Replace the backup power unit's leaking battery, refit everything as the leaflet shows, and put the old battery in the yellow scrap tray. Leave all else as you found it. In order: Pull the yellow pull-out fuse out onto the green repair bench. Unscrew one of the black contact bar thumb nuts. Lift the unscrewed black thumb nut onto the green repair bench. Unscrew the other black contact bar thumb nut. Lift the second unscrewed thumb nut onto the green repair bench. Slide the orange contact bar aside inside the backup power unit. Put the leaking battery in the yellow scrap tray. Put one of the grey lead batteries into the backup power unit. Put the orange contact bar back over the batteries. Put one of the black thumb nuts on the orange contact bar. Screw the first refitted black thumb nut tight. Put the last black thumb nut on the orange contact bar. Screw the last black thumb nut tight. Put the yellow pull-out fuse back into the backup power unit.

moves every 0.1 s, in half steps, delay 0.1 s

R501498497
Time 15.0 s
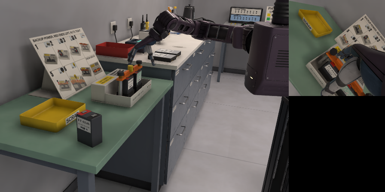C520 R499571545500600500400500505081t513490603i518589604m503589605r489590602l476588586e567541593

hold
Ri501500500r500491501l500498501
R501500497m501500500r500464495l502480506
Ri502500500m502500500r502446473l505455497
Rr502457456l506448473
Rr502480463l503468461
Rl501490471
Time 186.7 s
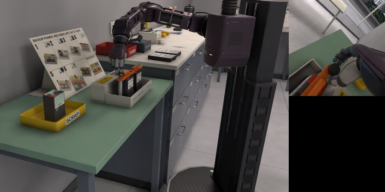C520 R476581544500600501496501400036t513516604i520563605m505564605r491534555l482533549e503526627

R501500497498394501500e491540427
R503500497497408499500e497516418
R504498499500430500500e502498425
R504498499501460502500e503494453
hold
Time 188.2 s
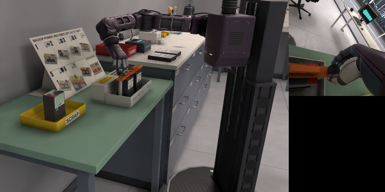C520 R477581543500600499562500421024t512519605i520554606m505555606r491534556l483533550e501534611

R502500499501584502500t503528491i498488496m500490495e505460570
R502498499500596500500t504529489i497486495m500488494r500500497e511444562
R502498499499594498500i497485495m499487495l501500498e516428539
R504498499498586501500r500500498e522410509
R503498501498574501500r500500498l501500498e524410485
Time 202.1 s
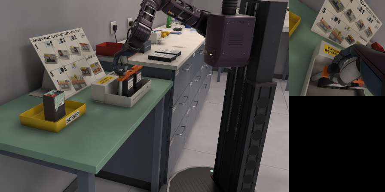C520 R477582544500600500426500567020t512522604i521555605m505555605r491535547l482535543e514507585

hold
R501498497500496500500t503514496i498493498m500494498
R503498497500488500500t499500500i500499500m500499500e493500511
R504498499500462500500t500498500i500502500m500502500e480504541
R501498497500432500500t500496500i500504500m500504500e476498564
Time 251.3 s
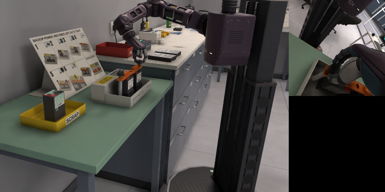C520 R495581597500600499588500452025t513520604i520558605m505558606r492534556l483533550e513521655

R499498498500538500500t500501500i500501500m500498500
R499498498502566499500t501512497i499495499m500492498r500500499l500500499e530496543
R502500499500590500500t503524491i498488496m499486495r500500497l500500498e545506563
R502500499500604500500t504531486i498482494m499483493e555520574
R502498499500608500500l500500498e558516569
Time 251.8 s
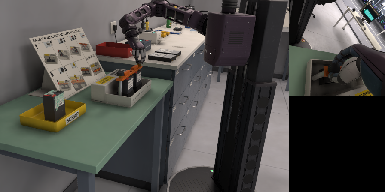C520 R495582597500600500551500414021t513523604i520557605m505557605r492534554l482533549e519521663

R502498499500606500500t504530487i498482494m499483493r500500498l500500498e556510557
R502498499499594503500r500500498e547512543
R501498497499584503500r500500498l501500498e534510531
R501498497500572500500e519502517
R501498497500568500500t504530486i496483494r500500498l500500498e510506511
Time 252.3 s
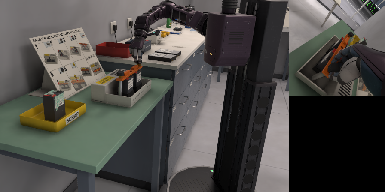C520 R495582597500600500467500406019t512524604i522556605m503555605r492533551l483533546e531525676

R501498497500568500500e503508503
R501498497500572500500
R501500497500582500500r500501498l500501498
R499500498500592500500
R499500496500602500500e442464436
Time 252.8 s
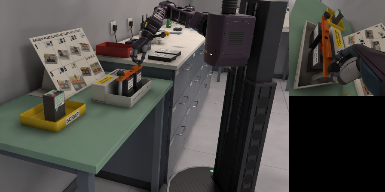C520 R495582597500600501415500447019t512524604i521556605m503555605r492534548l482534544e530525675

R501500496499612498500e432426401
R501500496499616498500e443386365
R499500498502618499500i496482493r500501499l500501500e462372342
R500500500504616501500e485388340
R500500500502618499500e505408344
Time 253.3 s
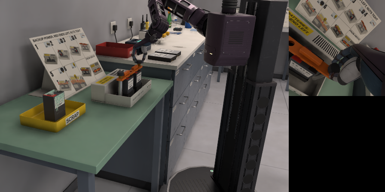C520 R495582597501600500410501544019t512524604i520555605m503555605r492535547l482535543e516504648

R501500502502614499500e520426357
R501498502500608500500t505531486r499501500e517460390
R500498500500590500500e502492440
R500498500500570500500
R500498500500542500500
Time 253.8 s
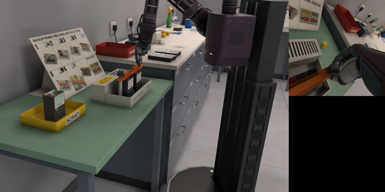C520 R495581597500600500481500598019t512523604i519555605m503554605r491536547l482535543e518490617

hold
hold
R502498499500496500500t504526490i498486496m502488495
R501498497500488500500t501511497i499495498m501496498
R501500497497464499500t500499500i500501500m500501500
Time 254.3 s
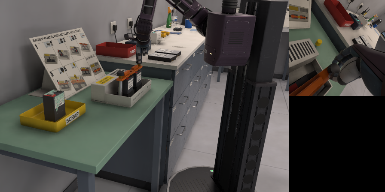C520 R496581597500600501491499600020t512523604i519556605m504554605r491536547l482535543e517491615

R499500498497434499500t499497500i500503500m499503500
R500500500500408500500t499495500i500504500m499504500
R502500499500390500500t500493500i500507500m500508500r500499503l500500501
R504500499500384500500t500494500i500504500m501506500l501498503e514498582
R504500499500382500500t501497500m502504500r501498504l501497504e509522618
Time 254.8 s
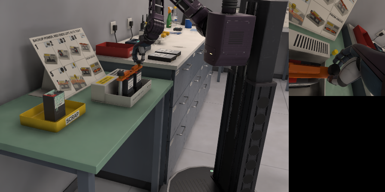C520 R495582597500600500426500568033t512516604i519562605m503561605r491535549l481535544e520487622

R502500499499382498500r500499505l501498504e511548647
R502500499499384498500t500501500l500500503e522568662
R502500499498388501500m501500500l500500502e536580653
R502500499498392501500t500501500r500500502e545578628
R501500497498402501500l500500501e544568597
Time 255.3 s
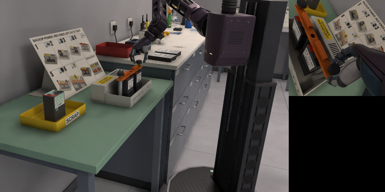C520 R495582597501600501402501480036t513515604i519563605m505563605r491534554l482533549e525500657

R502500499498414501500l500500501e535552564
R499500498500422500500e523536541
R499498498500430500500e511534526
R499500498498432501500e501544521
R499498498498430501500e493558517
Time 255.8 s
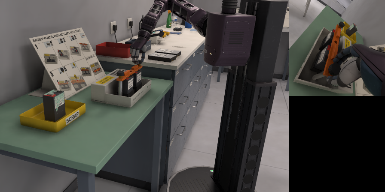C520 R495582597500600501450501413036t513515604i519563605m505563605r491534555l482533550e532512673

R499500498500424500500e484566508
R502502499500414500500e474558492
R502500499499398498500
R501498497500390500500
R501498497498386501500e440502436
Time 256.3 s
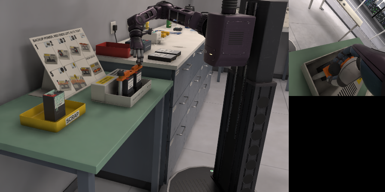C520 R495582597500600501527501404036t513515604i519563605m505563605r491534555l482533550e526525672

R501500497500392500500e444494431
R503500497500410500500e454488434
R503500497502432499500e469470443
R502498499503460501500e482468462
Re495482485
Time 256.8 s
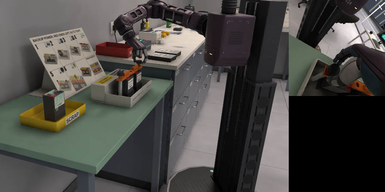C520 R495582596500600499588499452036t513515604i519563605m505563605r491534555l482533550e514523656

hold
R502500499500500500500
hold
hold
R502500499500502500500t500505500i500496500m500495500
R502500499
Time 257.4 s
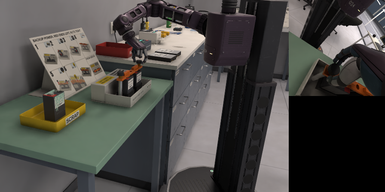C520 R495582596500600499589500454036t513515604i519563605m505563605r491534555l482533550e513521654

R502500499500504500500i500496500m500495500
Rt500504500i500496500m500495500
R503500497500506500500t500504500i500496500m500495500
R503498497500514500500t500504500i500495500m500500499
R502498499501538502500t500506499i500498500m500497499
